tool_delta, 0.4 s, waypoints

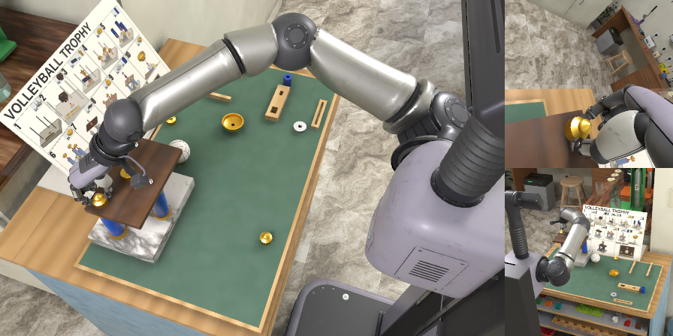R -292 689 402, 0 100 0, -96 0 -28, 9, tips 9 25 104, 15 56 105, 6 38 58, -9 35 52. Base. Camera 866, 0 83 56, 100 1 0

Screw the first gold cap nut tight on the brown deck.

R500500500500500500508t503494500i498505500m500500499r500500500 B500500500
